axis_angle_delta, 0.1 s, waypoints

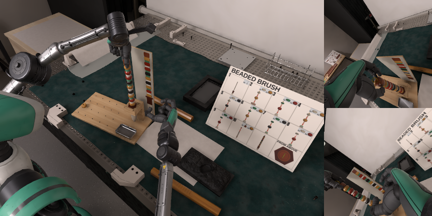R 568 -154 1075, 13 99 0, 99 -13 0, 28, tips 16 17 107, 16 77 108, 6 44 74, -10 40 66, -22 39 60. L 593 11 1175, 0 0 -100, -59 -81 0, 29, tips 15 -25 125, 24 -70 125, 6 -68 126, -10 -41 66, -21 -39 59. Base. Camera 116 -598 1706, 52 47 -72, 66 -75 -1

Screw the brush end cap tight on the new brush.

right position: 0.0 0.1 0.0; rotation: -0.38 0.78 0.50 0.4; thumb: 0.0 0.0 0.0; index: 0.0 0.0 0.0; middle: 0.0 0.0 -0.1; ring: 0.0 0.0 0.0; little: 0.0 0.0 0.0
left position: 0.0 0.0 0.0; rotation: -0.30 -0.26 -0.92 0.5; gripper: 2.1; thumb: 0.0 -0.5 0.0; index: 0.0 0.4 0.0; middle: 0.0 0.5 0.0; ring: 0.0 0.0 -0.1; little: 0.0 0.0 0.0
base: 0.0 0.0 0.0
